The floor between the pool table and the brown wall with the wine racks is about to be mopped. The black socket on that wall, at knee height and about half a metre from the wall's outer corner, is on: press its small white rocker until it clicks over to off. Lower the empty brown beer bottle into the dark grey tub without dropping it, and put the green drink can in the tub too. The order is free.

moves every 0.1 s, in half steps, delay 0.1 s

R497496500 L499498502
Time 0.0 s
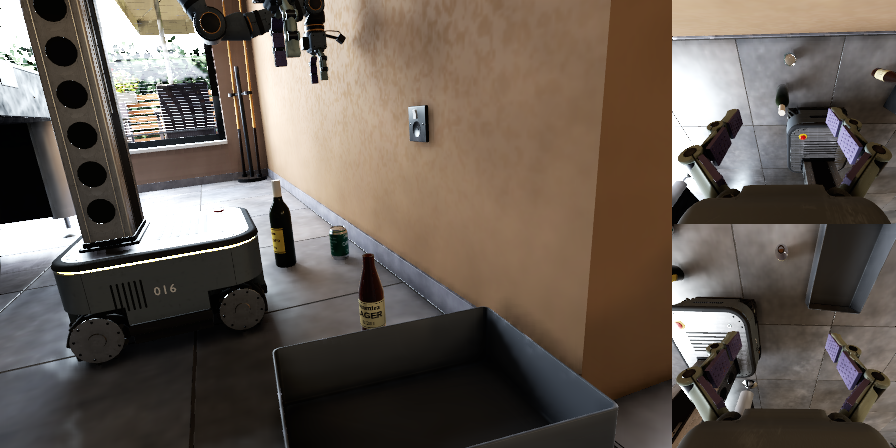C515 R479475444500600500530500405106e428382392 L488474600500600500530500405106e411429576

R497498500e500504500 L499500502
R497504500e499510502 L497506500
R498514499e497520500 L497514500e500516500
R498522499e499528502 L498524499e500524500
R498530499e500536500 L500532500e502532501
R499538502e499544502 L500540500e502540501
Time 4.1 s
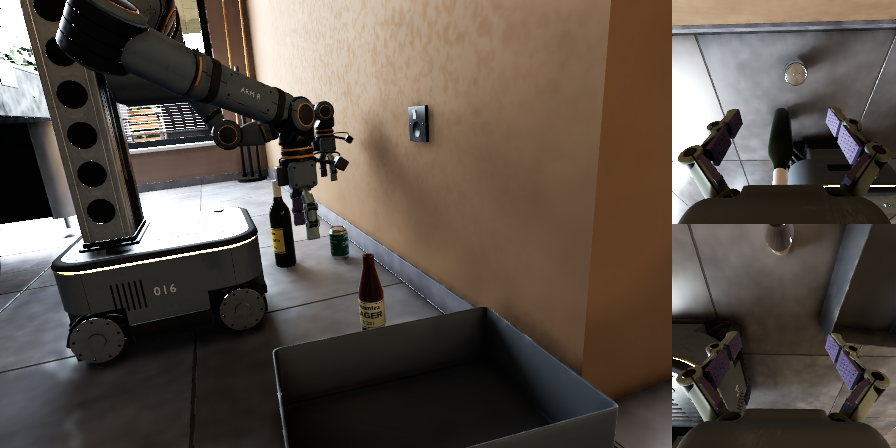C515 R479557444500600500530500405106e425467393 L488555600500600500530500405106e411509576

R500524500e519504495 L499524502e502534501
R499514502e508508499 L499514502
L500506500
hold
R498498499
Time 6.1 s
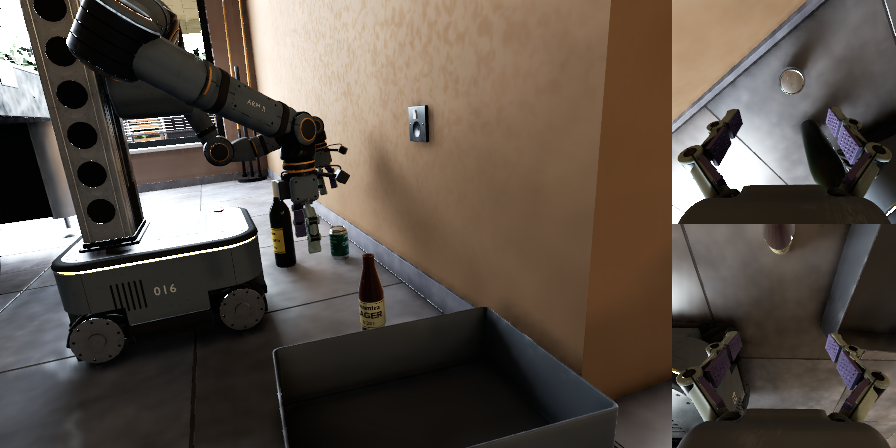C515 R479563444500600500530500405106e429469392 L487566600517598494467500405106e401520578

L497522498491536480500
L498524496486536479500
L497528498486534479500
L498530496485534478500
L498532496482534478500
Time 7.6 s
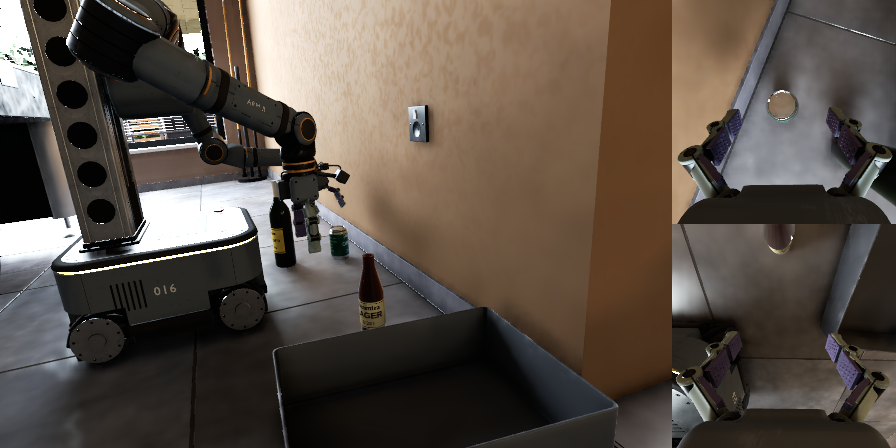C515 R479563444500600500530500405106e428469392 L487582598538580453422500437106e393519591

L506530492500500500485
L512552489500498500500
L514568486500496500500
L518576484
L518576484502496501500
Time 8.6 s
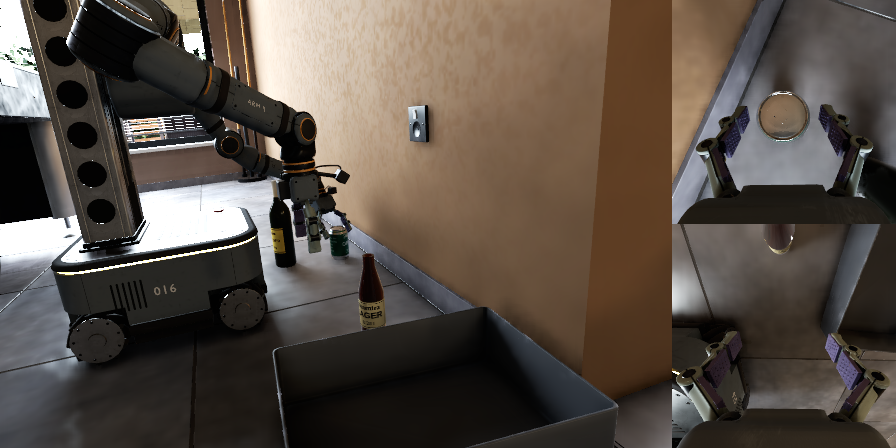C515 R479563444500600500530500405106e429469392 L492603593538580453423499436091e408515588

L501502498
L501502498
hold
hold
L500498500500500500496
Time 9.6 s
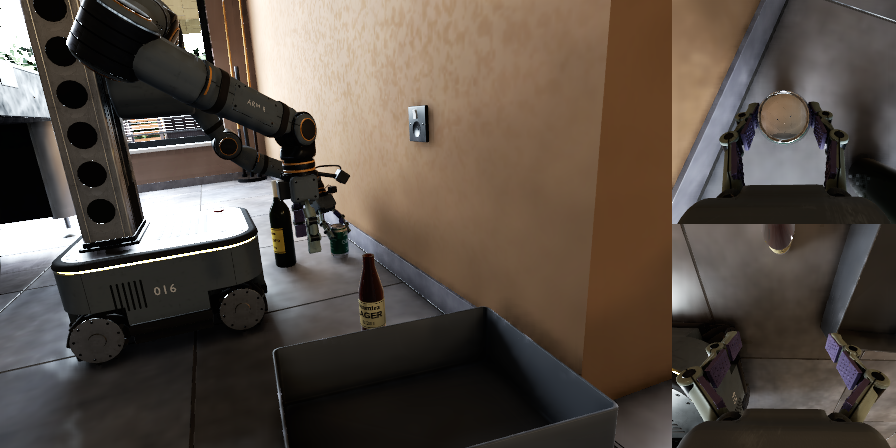C515 R479563444500600500530500405106e428469392 L492601593539580454424500435064e406516588

L500454500
L500470500
hold
hold
hold
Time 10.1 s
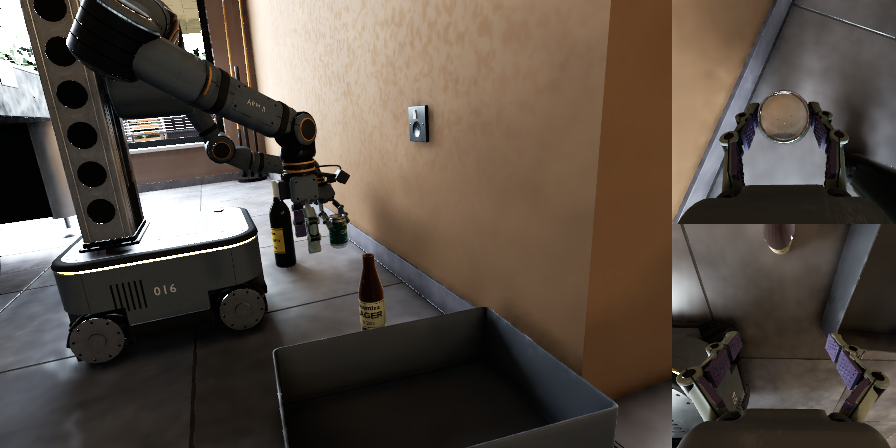C515 R479563444500600500530500405106e428469392 L492592593539580454424500435064e400518587

L500482500
L501464496
L502440484500504500500
L506426467500510500500
L513428439499518502500
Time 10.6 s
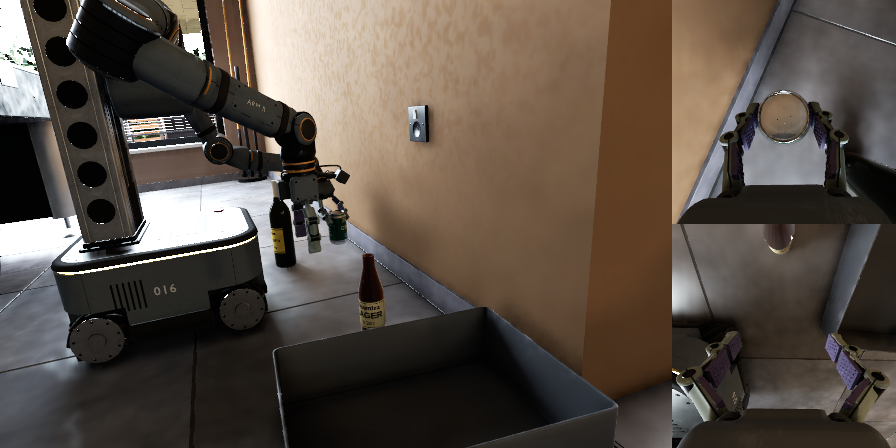C515 R479563444500600500530500405106e428469392 L492586592539580454423501436064e398519586

L516438413499526502500
L516454387497532500500
L510464375498534499500
L500476375498534499500
L490488384500534500500
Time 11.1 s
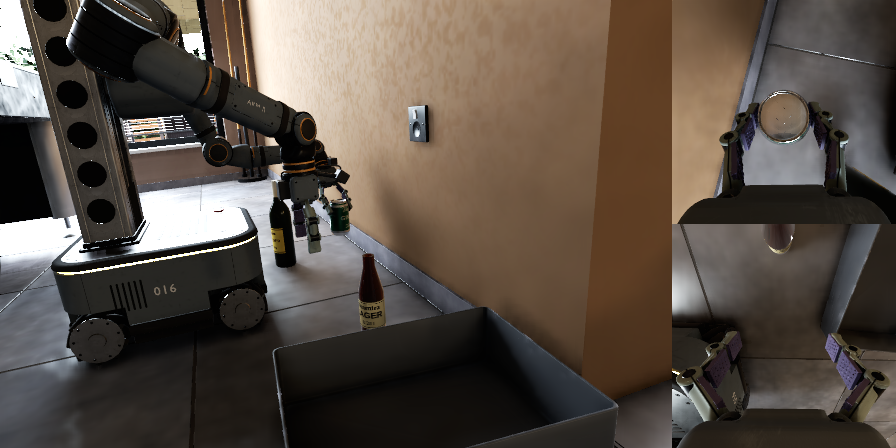C515 R479563444500600500530500405106e428469392 L495575573530580448413500451064e401520577

L486514405499528502500
L487544426499522502500
L493580451499514502500
L497602469500508500500
L497606485501504498500
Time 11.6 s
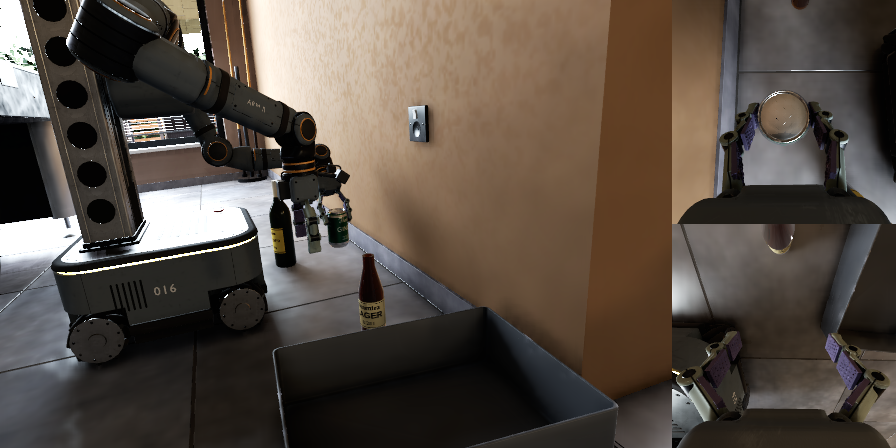C515 R479563444500600500530500405106e429469392 L493583552517580442405499470064e407519565

L498596496
L499576502
L499556504
L499536504
L500524503
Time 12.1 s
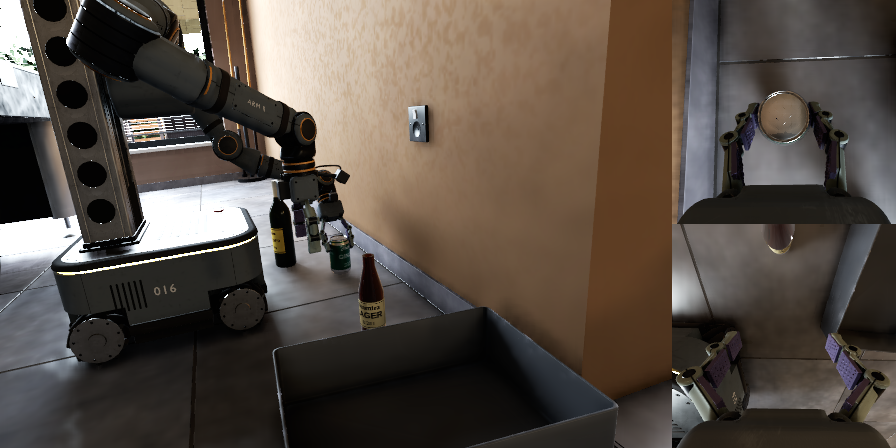C515 R479563444500600500530500405106e429469392 L492600550517580442404499471064e413516568

L500512503
hold
hold
hold
hold
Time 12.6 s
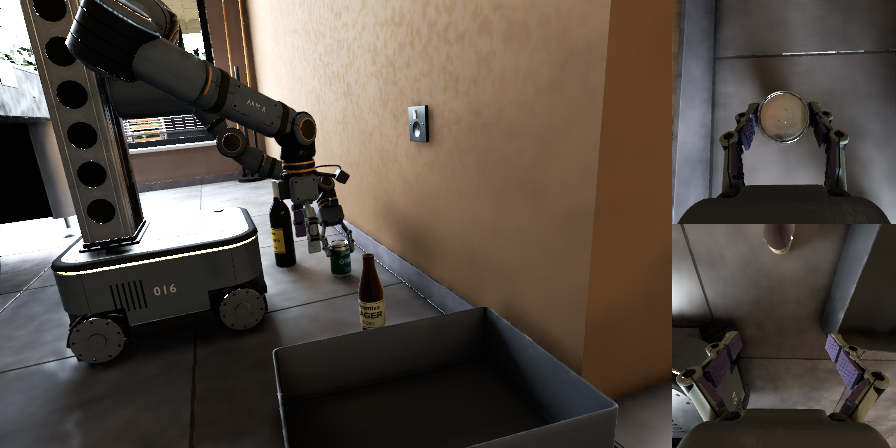C515 R479563444500600500530500405106e428469392 L493604551517580442404500471064e415515569

R503500515502492494500 L500500500500500500525
R507504533504484488500
R511508557507474482500
R515510568509470479500 L502496501
R517510575512466476500 L499494502
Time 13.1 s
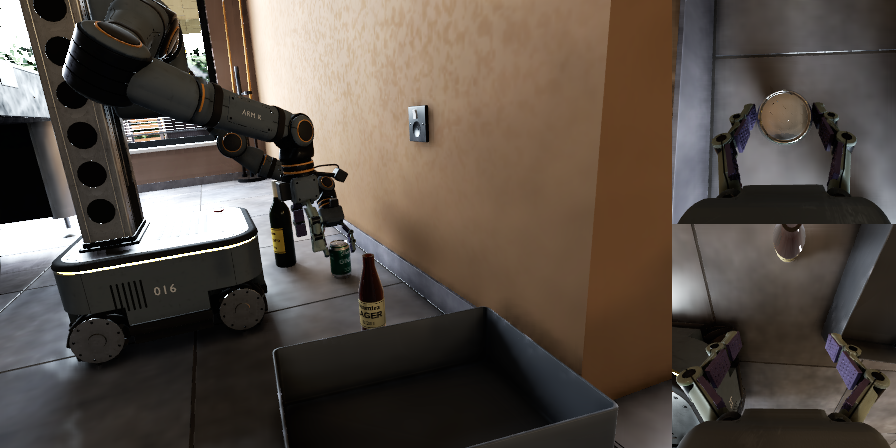C515 R480564449505600503538501408106e422480394 L493604551517580442404500471080e416515569

R517512578513464474500 L499492502
R516512579514464476500 L499482502
R516514579516464477500 L500466500
R515512581517464478500 L498444499
R515510584519464479500 L500424500
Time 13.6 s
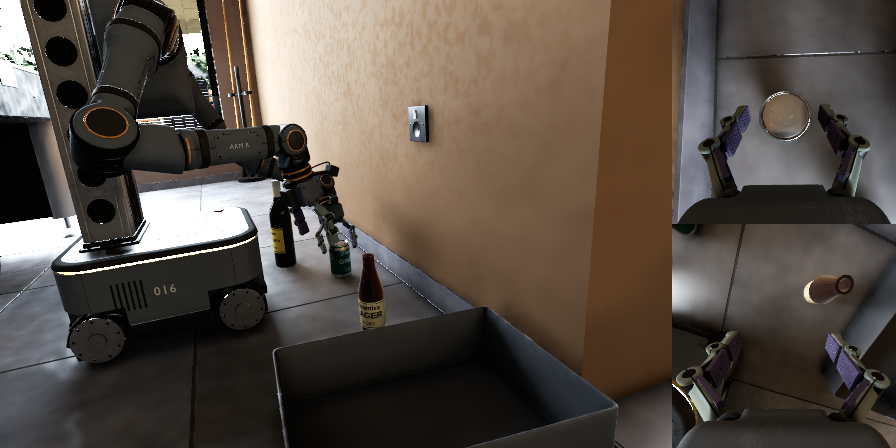C515 R484567466519597516562500421106e407503410 L493601551517580443404500471089e413516569

R515508587521464481500 L499404502
R514508588521464481500 L499390504
R512506594521464483500 L497382510500498500500
R509504597522464485500 L495380519502496501517
R510502603524464486500 L488384534503492502500
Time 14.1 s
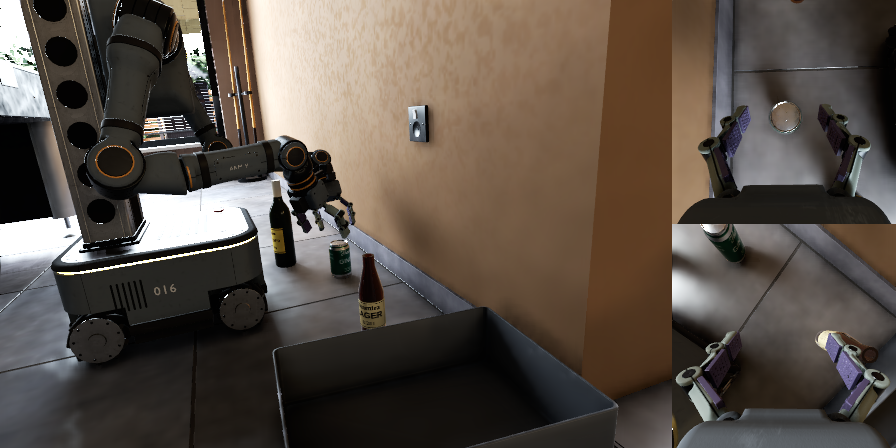C515 R487569485526590536581500442106e400516428 L492580552518580443405501470089e405520564

R509502604526464487500 L483392550505490504500
R509502610526464490500 L476408568506486505500
R510502613526464490500 L475424580509484505500
R507506616526464493500 L473448578509484505500
R506510617526464493500 L477466571508486506500
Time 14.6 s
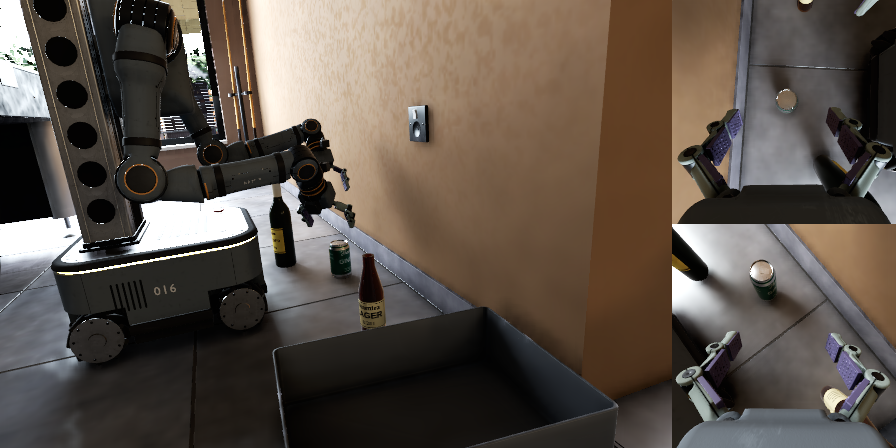C515 R490570509520579558594500467106e402523448 L489558564522584450408501461106e400522568

R506520617527466496500 L482482555506488505500
R507530613525468497500 L489490540505492504500
R504540598520474498500 L494496521
R503544577514482498500
R501540550508490499500 L499498502
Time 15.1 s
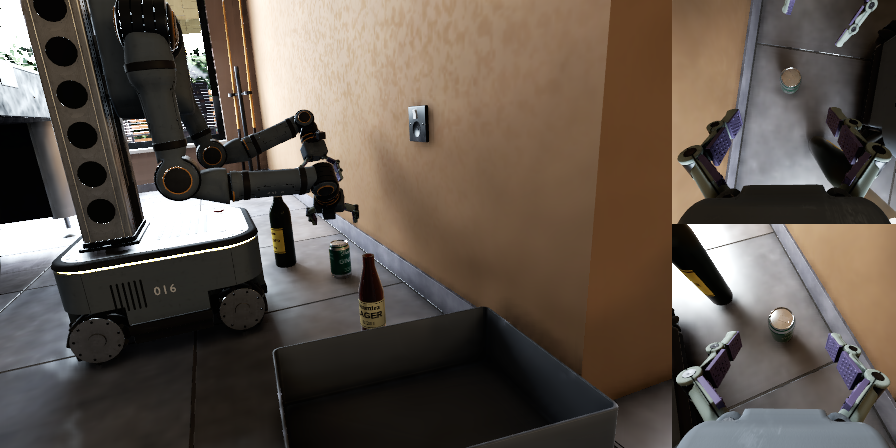C515 R492576535506565576600500492106e412525467 L485554575523587456411500453106e396522577

R500532528
R500518510
R499508502
R500500497500500500500
R500500497
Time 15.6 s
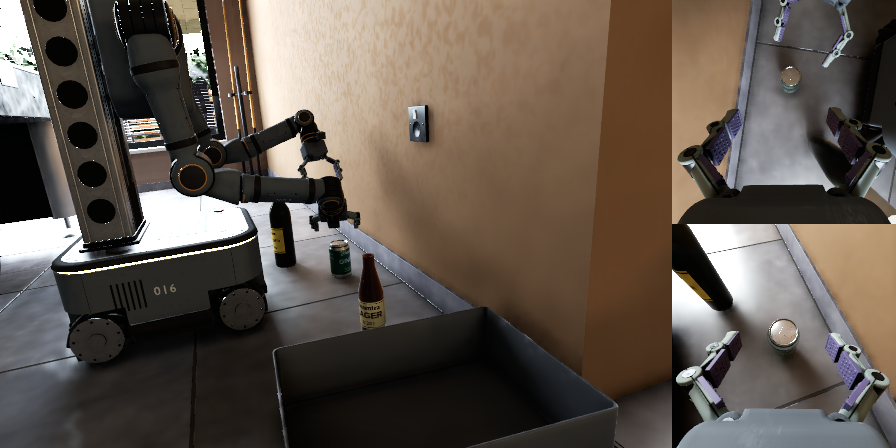C515 R492582542502562578600500497106e417524471 L485554576523587456411500454106e396522577

hold
hold
hold
R500498500
hold
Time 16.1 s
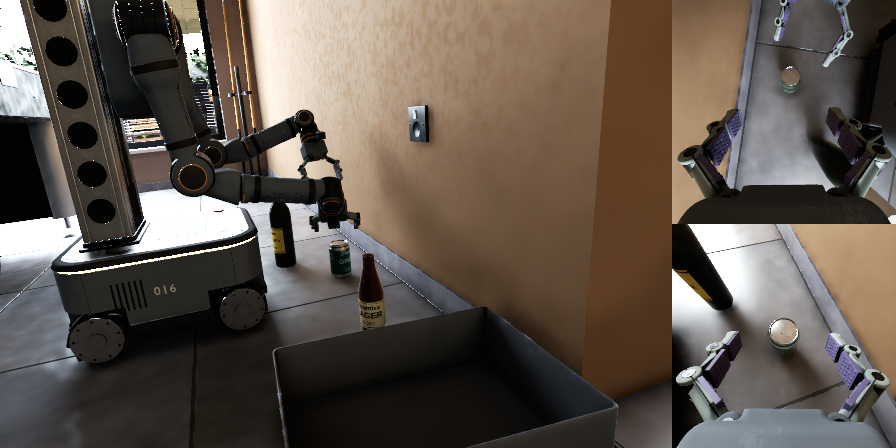C515 R492582542502562578600500497106e417524471 L485554576523587456411500454106e396522577

hold
R500496500
L498496499
hold
hold
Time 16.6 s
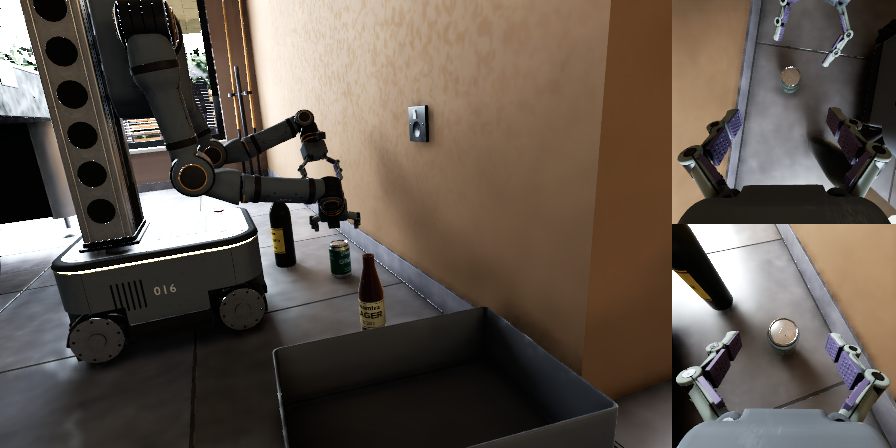C515 R492582542502562578600500497106e417524471 L485554576523587456411500454106e396522577

L500498500
hold
R500506503
R501518508
R501538518500500500486
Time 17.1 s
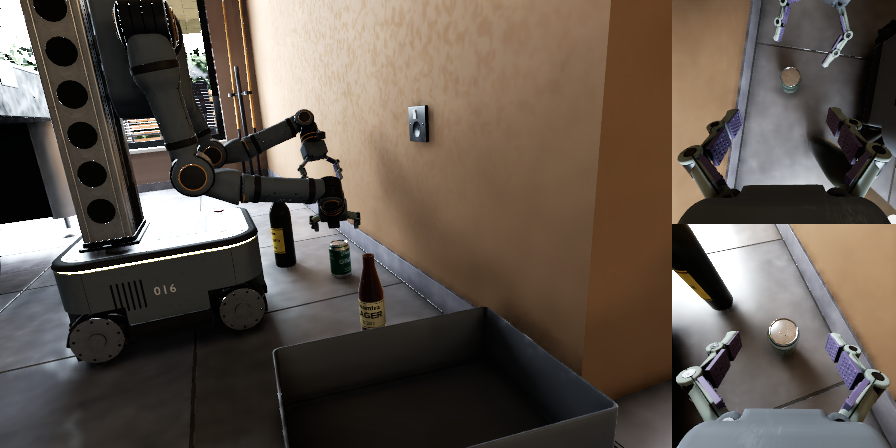C515 R492583542502562578600500497106e418524472 L485554575523587456411500454106e396522577

R502558527
R499570533
R501572534
R499566530
R501552524
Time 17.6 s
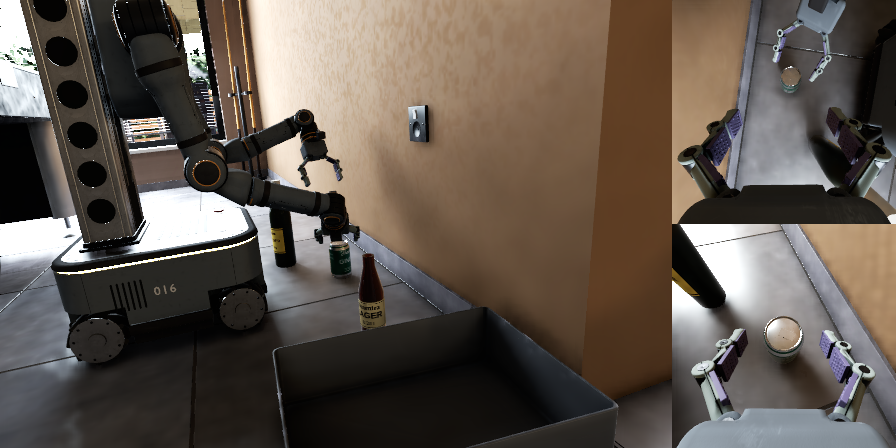C515 R492597548501562579600501498092e427522477 L485554576523587456411500454106e396522577

R500534516
hold
R500504503498502499470
R500502500
R499502502500500500500
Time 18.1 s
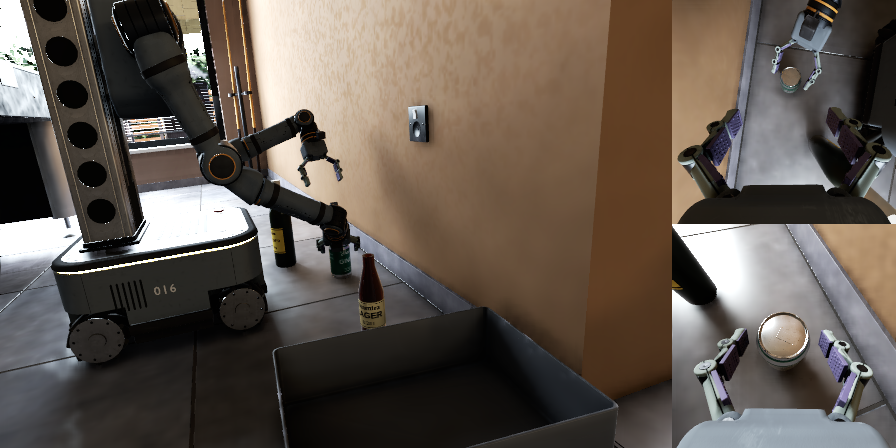C515 R492603551502562578600500497092e431520479 L485554576523587456411500454106e396522577

hold
hold
hold
R501494498
R500484500500500500496
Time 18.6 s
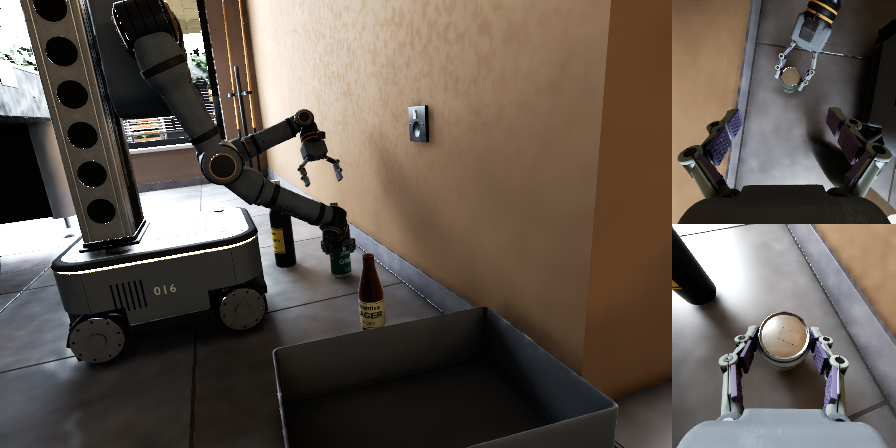C515 R492603551502562578600500497064e431520479 L485554576523587456411500454106e396522577

R500470500
R500454500
R500448500
R500450500
R499464502
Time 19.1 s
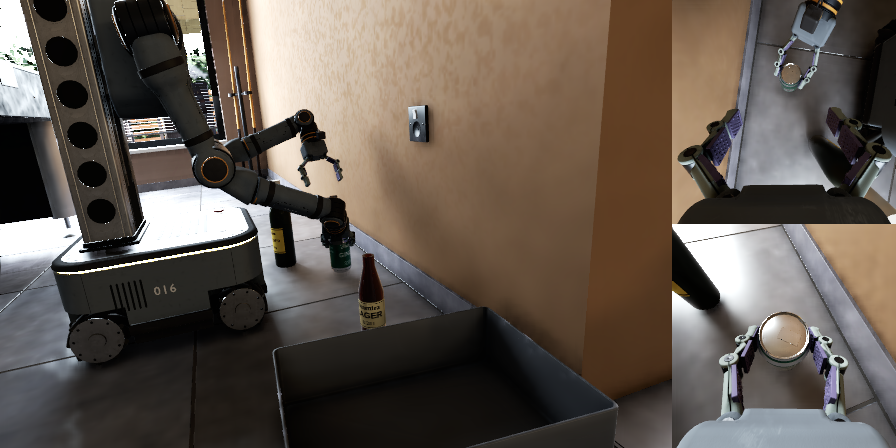C515 R492595551502563578600500497064e425522478 L485554576523587456411500454106e396522577

R500480500
hold
hold
hold
R506492487500506500500
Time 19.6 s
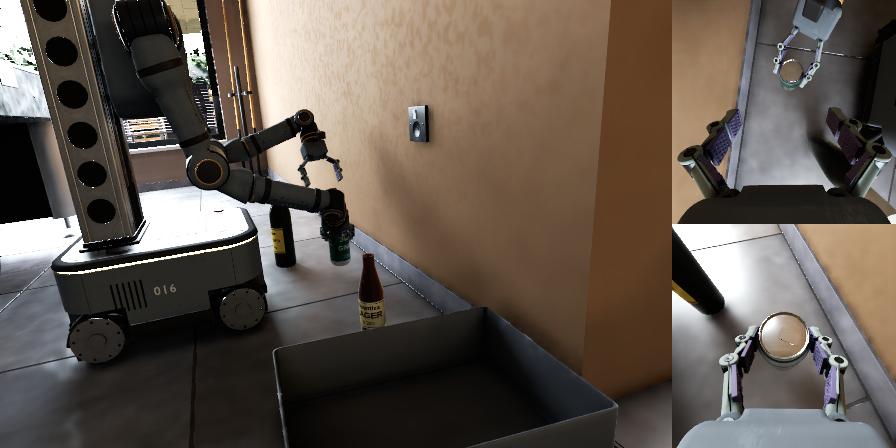C515 R492592551502562578600500497064e423522478 L485554576523587456411500454106e396522577

R515484471500512500500
R528474446500520500500
R542466428501528498500
R550460409501536498500
R556454398501540498500
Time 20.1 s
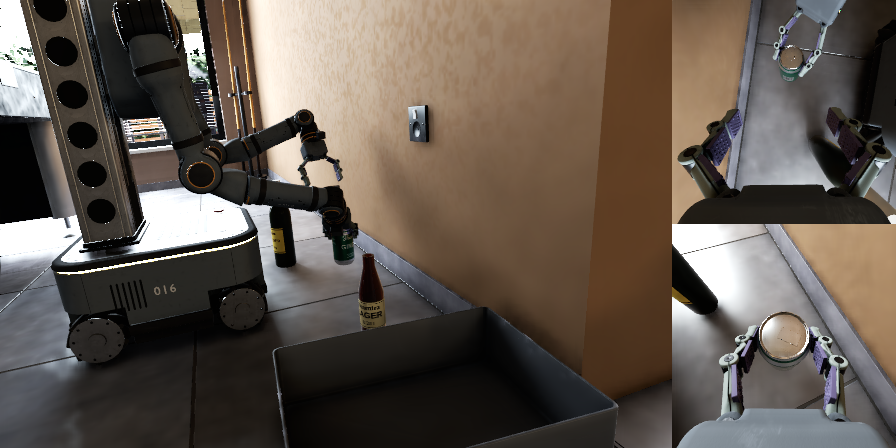C515 R497588543510562577599500487064e420524473 L485554576523587456411500454106e396522577

R559452391500542500500
R561450388500542500500
R563452386500544500500
R563452386501544498500
R563452386501546498500
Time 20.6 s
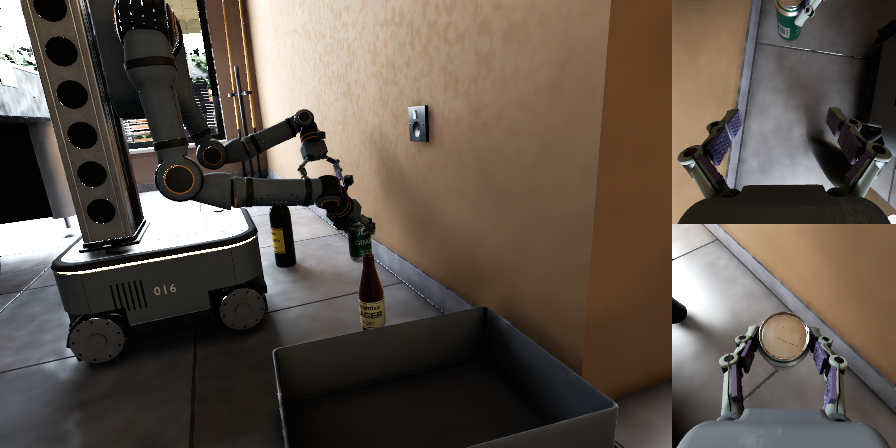C515 R511577517536563569589501454064e414524453 L485554576523587456411500454106e396522577

R563452386501546498500
R561452385498546499500
R557456384498544499500
R551458382498546499500
R545464377501546498500
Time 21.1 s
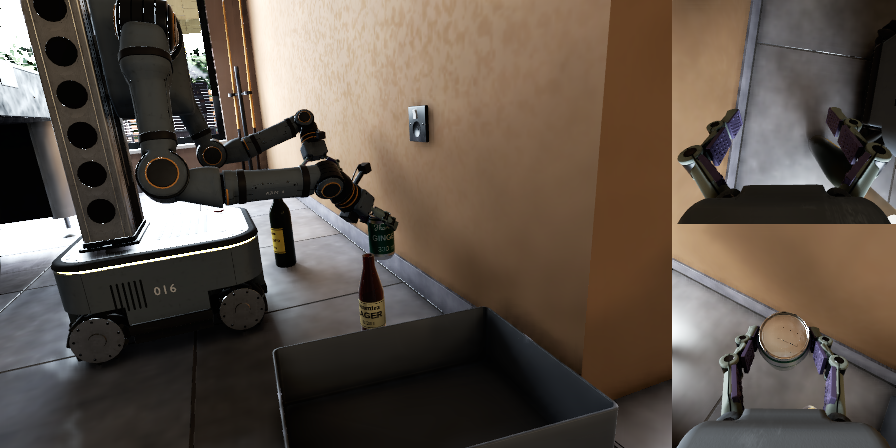C515 R523568494555563555571501429064e415521438 L485554575523587456411500454106e396522577

R537468373500548497500
R530474370498548499500
R520480370498548499500
R509488367498548499500
R499494366498548499500
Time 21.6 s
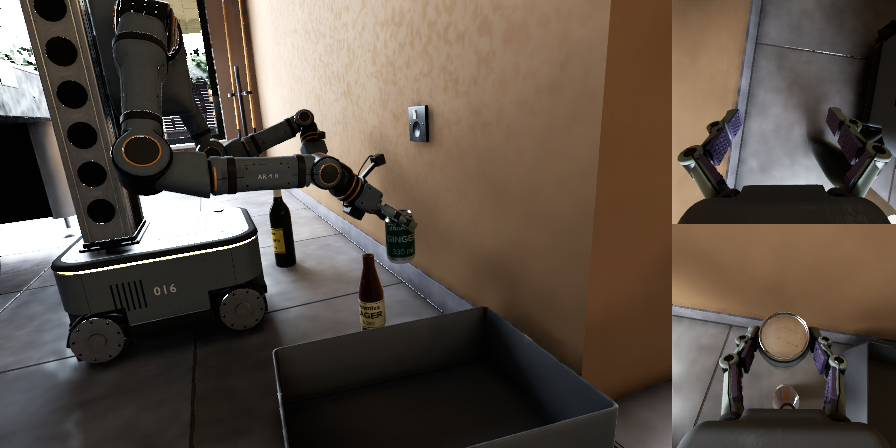C515 R530562467571563533542501409064e415511419 L485554575523587456411500454106e396522577

R493496364498548499500
R486502364498548499500
R478506364498546499500
R469512365498546499500
R464516366498546499500
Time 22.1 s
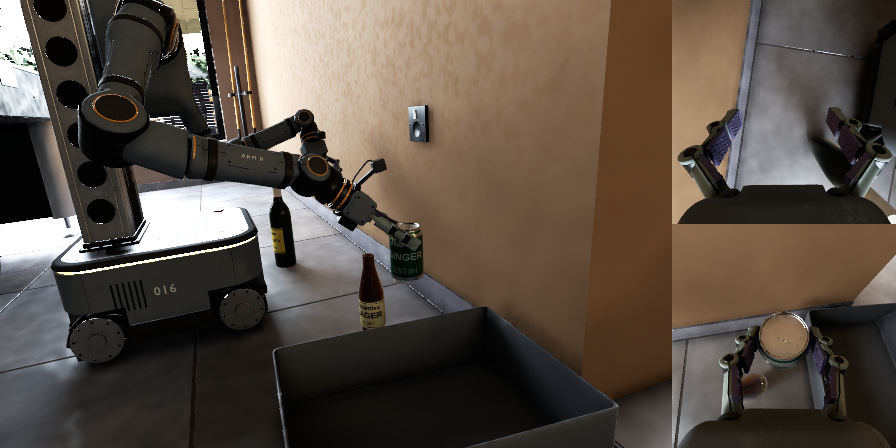C515 R528562437578563507508501400064e415496403 L485554575523587456411500454106e396522577

R462520368498546499500
R461522366498544499500
R462526368498544499500
R461530366498544499500
R461534369498544499500
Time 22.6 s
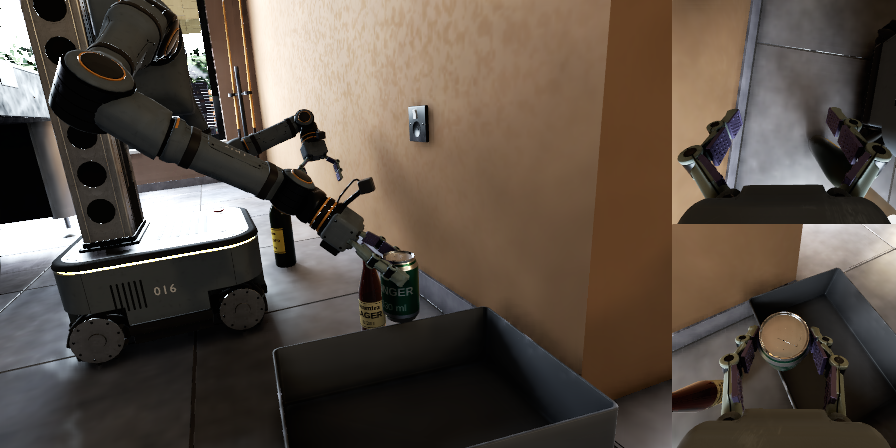C515 R519568406575562479472501404064e415484395 L485554575523587456411500454106e396522577

R460540374499542502500
R462548378499540502500
R464558384499538502500
R468574395498534499500
R473586415498530499500
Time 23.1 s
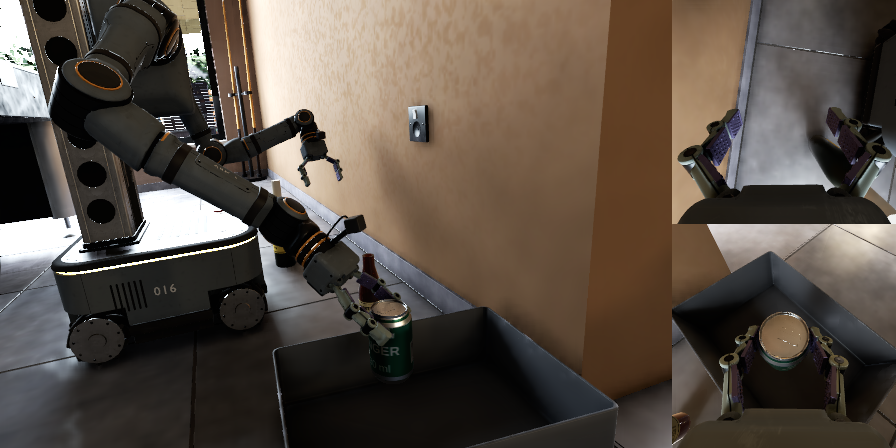C515 R512577381566563459447500415064e413489398 L485554575523587456411500454106e396522577

R480594445498520499500
R487590474
R493576492500504500500
R499558502
R499538504
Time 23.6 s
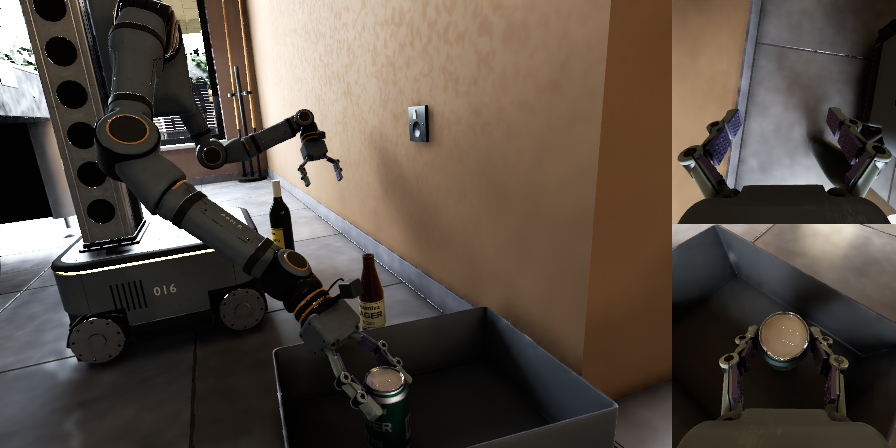C515 R508596368560562449436500424064e416506413 L485554575523587456411500454106e396522577

R499524504
R499512502
hold
hold
hold
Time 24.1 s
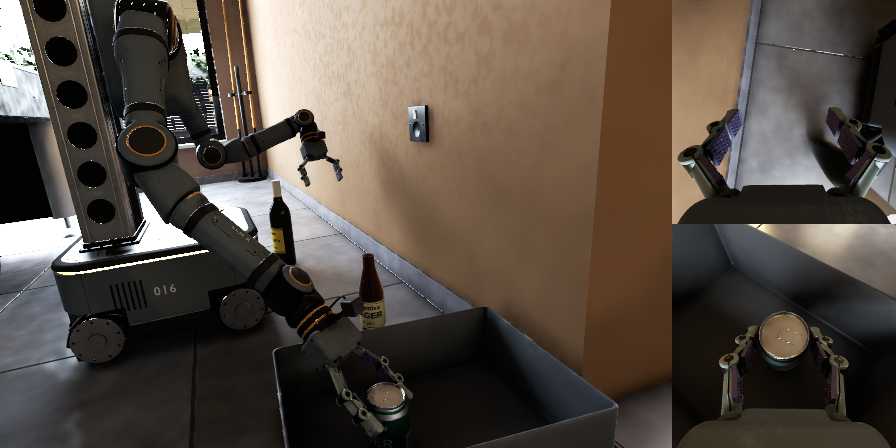C515 R508602369560562449435500424064e420510418 L485553576523587456411500454106e396522577

hold
R499502502502500501526
R499500502
hold
R500492500
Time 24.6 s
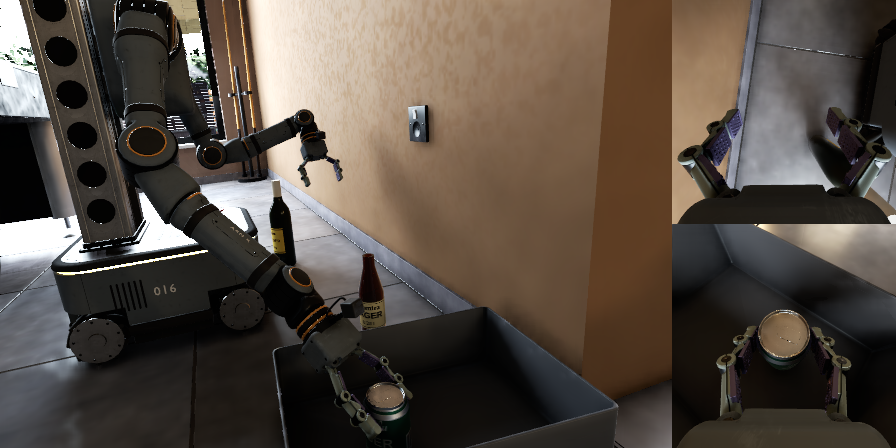C515 R508603369560562449435500424072e420510418 L485554575523587456411500454106e396522577

hold
R498492499
R500482500
R500466500
R502444504
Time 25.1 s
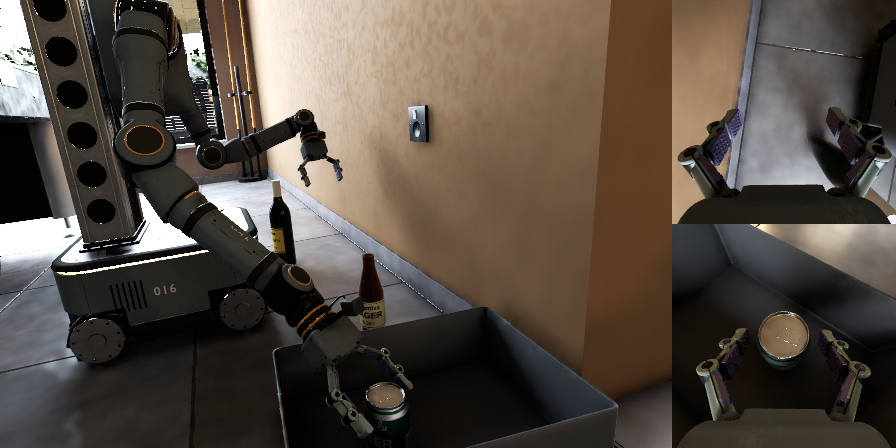C515 R508601369560562450435500424090e419509416 L485554575523587456411500454106e396522577

R503426512
R506418538502496504500
R508416563505494507475
R513420590508492509500
R514424604510492510500
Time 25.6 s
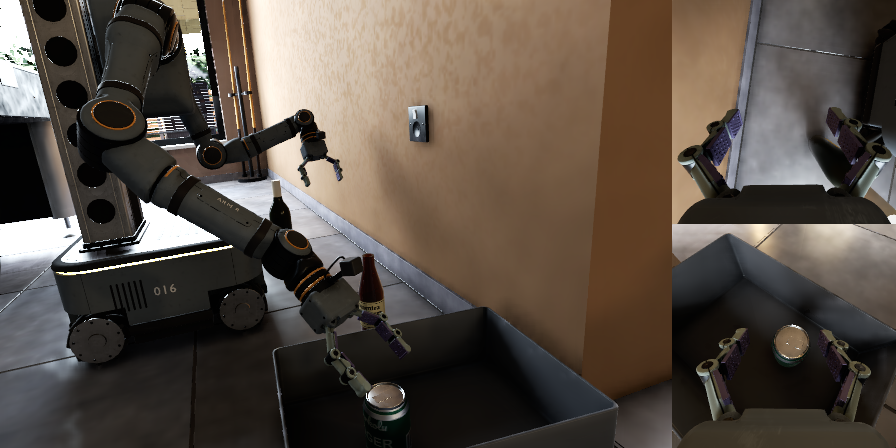C515 R509587374559564451436500423090e412498405 L485554575523587456411500454106e396522577

R515430609510492513500
R515432612510490513500
R515434612510490513500
R517434613508490512500
R516436615509492515500
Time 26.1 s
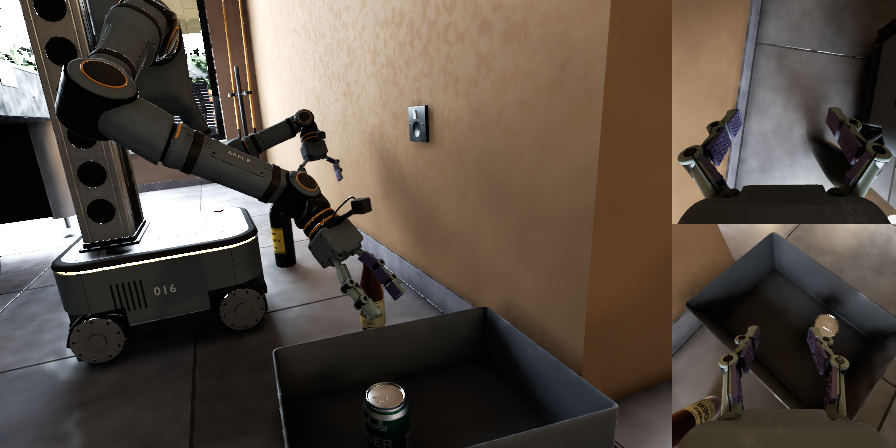C515 R512571398556572460442500419065e416486397 L485554575523587456411500454106e396522577

R514438616509490515500
R509442620510490516500
R504448621512488517500
R497456623512486520500
R488464624515484522500
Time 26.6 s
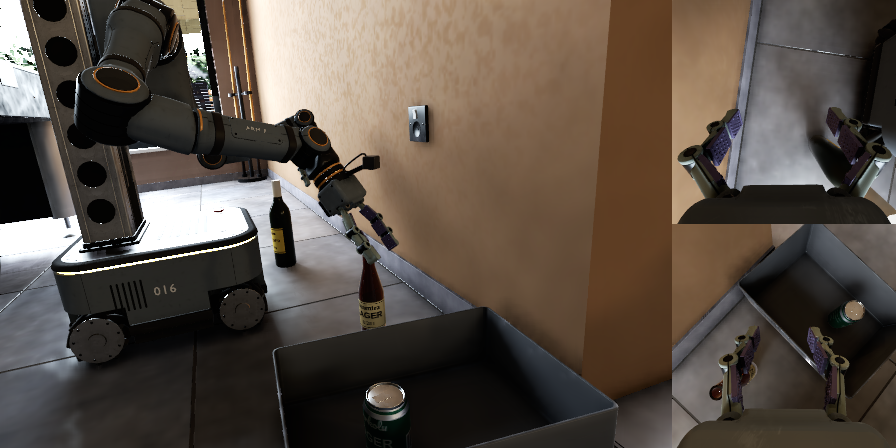C515 R514558427549582470448500414065e419494402 L485554575523587456411500454106e396522577

R479478626516484525500
R471492623516482528500
R471510607513484526500
R475522585511486522500
R485530554506492515500
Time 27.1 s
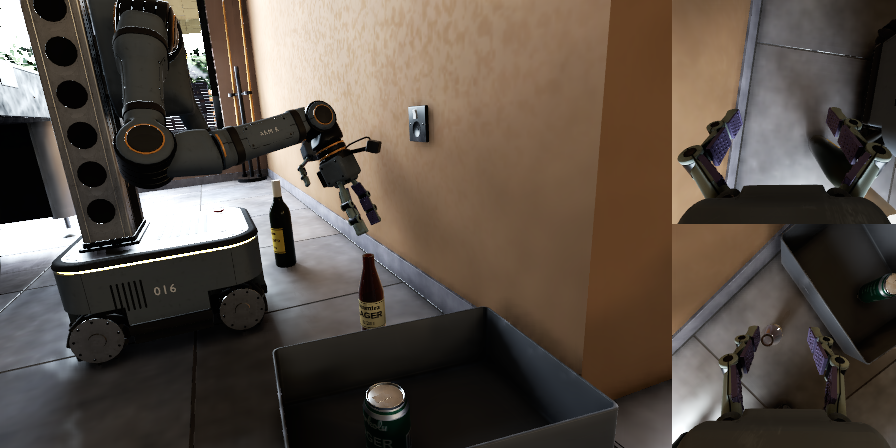C515 R509556452534593485460500408065e419514423 L485554575523587456411500454106e396522577

R493528528
R497518510500498503500
R499508502
hold
hold
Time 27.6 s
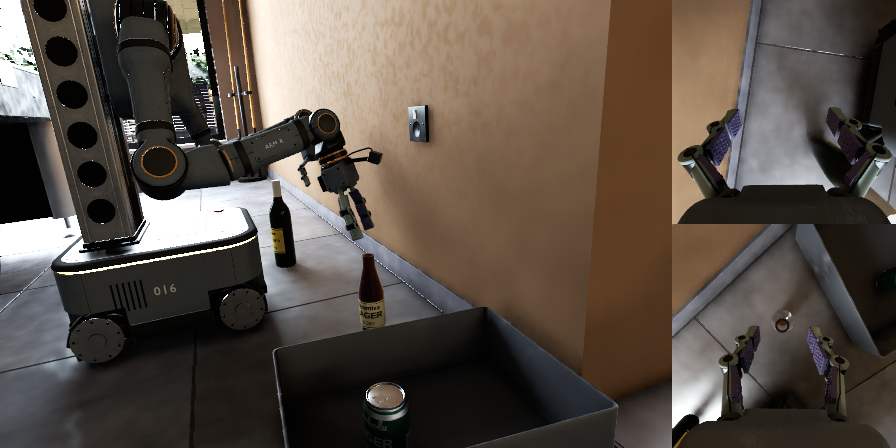C515 R508560458530595488463500407065e418517430 L485554575523587456411500454106e396522577

hold
R500510500
R500524500500500500489
R501544498
R503554500
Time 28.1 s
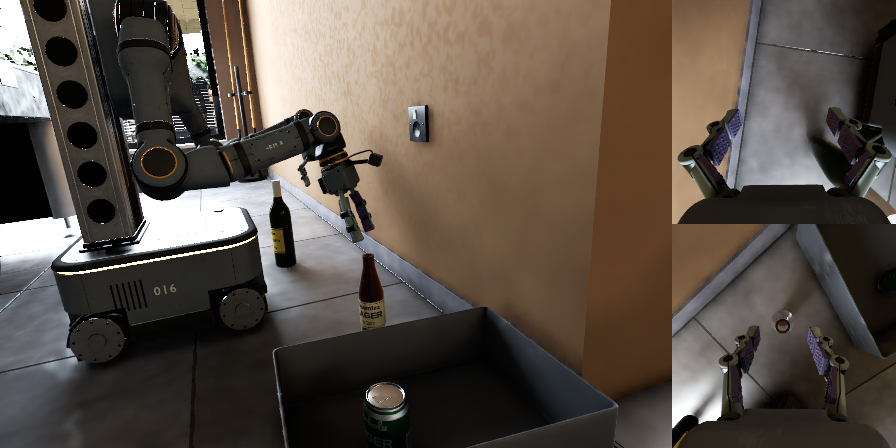C515 R508563458530595488463500407065e418518431 L485554576523587456411500454106e396522577

R503560500
R504558501
R503548500
R502536501501500498460
R500522500501500498460
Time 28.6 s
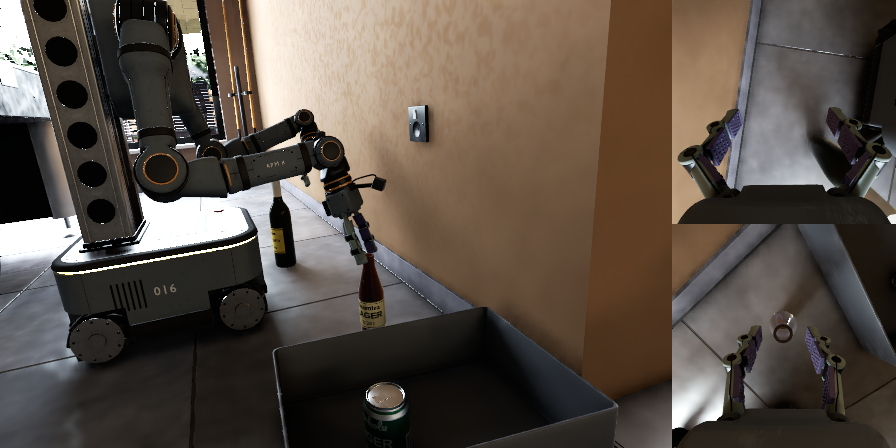C515 R509576458529595488463500407051e416520436 L485554575523587456411500454106e396522577

R500512500501500498467
hold
R500502500500500500500
hold
hold
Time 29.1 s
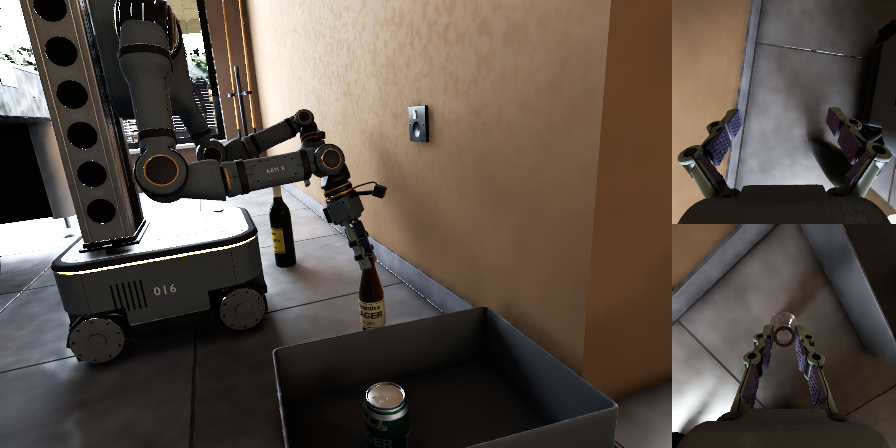C515 R509578458530595488463500407027e416520437 L485554575523587456411500454106e396522577

R498492499
R500482500
R500462500
R502448501
R500444500
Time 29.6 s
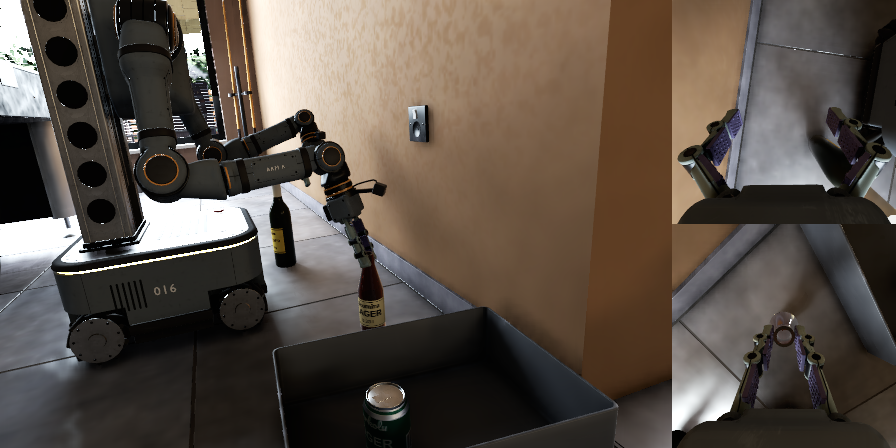C515 R509576458530595488463500407027e416520436 L485554575523587456411500454106e396522577

R500452500
R500468500
hold
hold
hold
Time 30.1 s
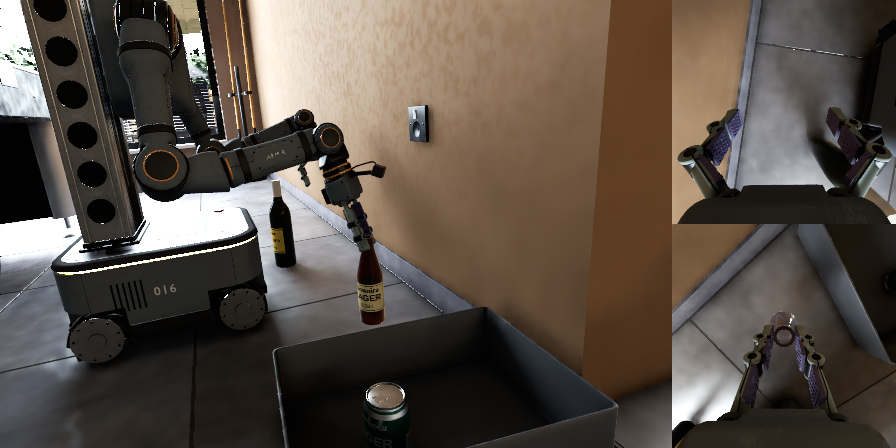C515 R509567458530595488463500407027e418519433 L485554575523587456411500454106e396522577

R502480497
R506462492
R519440479
R532430464
R549422445
